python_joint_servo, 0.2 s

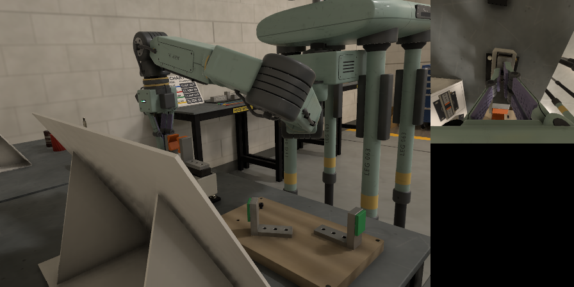R joints -36 106 65 115 64 104 -5, 574 -170 128, 0 0 -100, -99 -15 1, 4. Torso joints 589. Base. Camera 934 523 315, -59 -77 -24, -78 62 -7
arm.servo_j([-0.625, 1.855, 1.143, 2.016, 1.113, 1.809, -0.091])
arm.gripper.move(0.004)
torso.move(0.589)
base.move(0.000, 0.000, 0.000)

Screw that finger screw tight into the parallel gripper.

arm.servo_j([-0.621, 1.853, 1.141, 2.011, 1.114, 1.815, -0.068])
arm.gripper.move(0.000)
